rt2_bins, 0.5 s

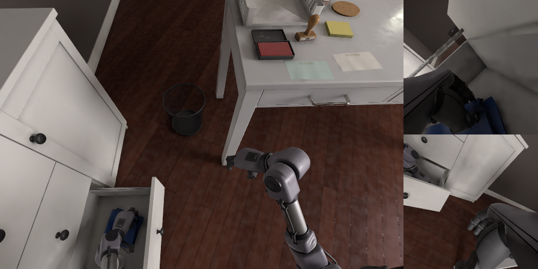R 355 -223 487, 0 0 -100, 76 64 0, 60, tips 15 9 125, 24 84 125, 5 84 125, -11 40 66, -27 37 60. L 393 280 134, 16 -5 -99, -87 46 -17, 11, tips 16 -34 124, 22 -60 125, 5 -60 126, -11 -41 65, -27 -38 58. Base. Head -20 62. Camera 220 -22 1145, 44 -16 -88, -34 -94 0

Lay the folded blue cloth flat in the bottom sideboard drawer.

0 128 128 128 128 128 128 95 128 128 128 128 128 128 128 128 128 128 128 128 128 128 128 127 128 129 118 109 129 227 128 128 128 128 128 128 128 128 128 128 128 128 128 128 128 128 128 128 128 128
